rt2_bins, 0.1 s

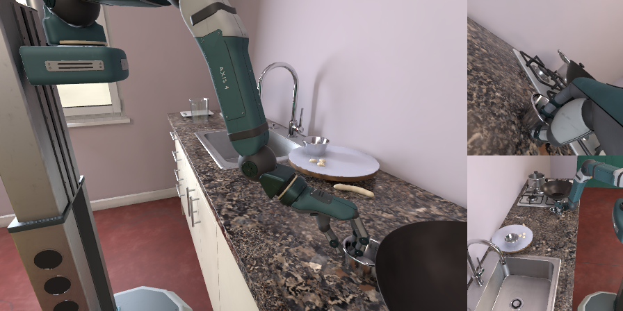R 520 -486 32, 25 -28 -93, 62 -69 37, 5, tips 16 36 125, 21 57 126, 4 57 126. Camera 194 -773 371, 31 88 -36, 94 -33 -1

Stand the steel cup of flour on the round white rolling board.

0 128 128 128 128 128 128 255 128 129 128 128 127 128 128 128 128
